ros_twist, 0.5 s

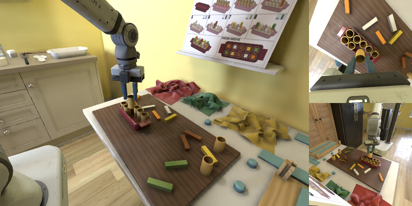R 454 170 137, 1 0 -100, 77 -64 1, 30. Camera 285 -316 404, 43 75 -51, 87 -50 1

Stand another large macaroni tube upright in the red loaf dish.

twist: {linear: {x: -0.007, y: 0.008, z: -0.007}, angular: {x: 0.00, y: 0.01, z: 0.00}}
gripper: {position: 0.025}
